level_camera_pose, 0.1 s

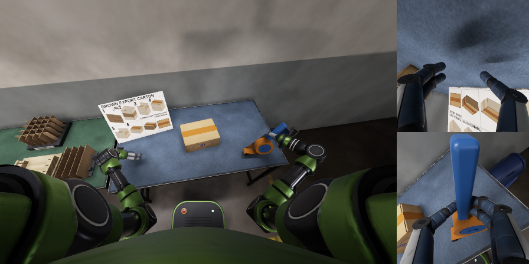R 448 682 413, -1 71 70, 90 31 -30, 16, tips 0 -18 145, 12 16 146, -12 15 147. L -420 827 355, 44 83 35, -86 28 42, 64, tips 0 41 145, 12 -40 147, -12 -40 147. Base. Head 0 57. Camera 889, 0 84 54, 100 0 0
R612670353499571570590531470016t500500500i500500500m500500500 L395707339544583535414528542064t500500500i500500500m500500500 B500500500 E500500

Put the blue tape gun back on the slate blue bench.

R614671354499571571589532469001t500521491i500478490m500485493 L395707339545583535414529542064 E501500
